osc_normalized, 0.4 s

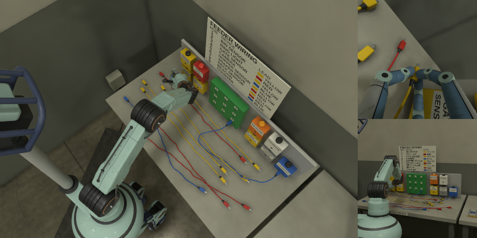R 682 215 70, 41 76 -50, 88 -19 43, 7, tips 0 -14 146, 5 3 142, -11 9 146. Base. Camera 96 -373 1343, 28 28 -92, 63 -78 -5

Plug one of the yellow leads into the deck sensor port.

[-0.057, 0.005, 0.049, 0.006, -0.002, -0.007, 1.00, 0.000, 0.000, 0.000, 0.000, 0.000, 0.000, 0.000, 0.000, 0.000, 0.000, 0.000, 0.000]
